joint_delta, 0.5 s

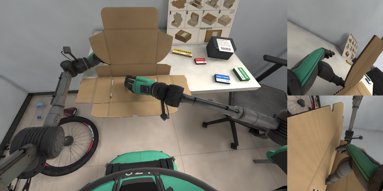R joints 44 49 -67 123 8 -34 -18, 488 -21 13, 82 2 -58, 1 100 5, 96, tips 14 -14 122, 20 106 124, 4 106 125, -13 107 122, -28 104 102. L joints 40 13 -5 61 100 -62 -7, 633 93 66, -12 -98 -14, -99 14 -10, 96, tips 18 11 124, 21 -106 124, 4 -106 126, -13 -107 122, -28 -104 102. Torso joints 196. Base. Head -5 48. Camera 154 -6 447, 52 -6 -85, -9 -100 2

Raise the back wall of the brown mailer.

R434493528497385525524490t517509503i506486504m500500500r500500500l500500500 L399522506640498494548500t503507498i500500500m500500500 B500500500
